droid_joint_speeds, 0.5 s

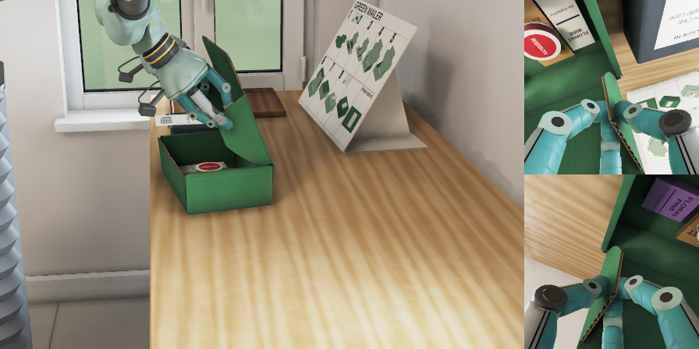R joints 112 20 -125 115 77 -78 50, 577 -98 941, 64 -5 -77, 16 98 7, 0, tips 0 -10 147, 6 4 146, -5 4 146. L joints 101 25 -110 114 80 -93 47, 575 94 940, 63 6 -77, -17 98 -6, 0, tips 0 11 147, 7 -2 146, -4 -4 146. Torso joints 329. Base. Camera 237 -1470 1355, 27 90 -34, 96 -29 0

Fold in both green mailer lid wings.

[-0.09, -0.02, -0.07, 0.16, -0.28, -0.25, 0.39, 1.00, 0.000, 0.000, 0.000, 0.000, 0.000, 0.000, 0.000, 0.000, 0.000, -0.09, 0.00, -0.08, 0.17, -0.29, -0.19, 0.34, 1.00, 0.000, 0.000, 0.000, 0.000, 0.000, 0.000, 0.000, 0.000, 0.000, 0.000, 0.000, 0.000, 0.000]
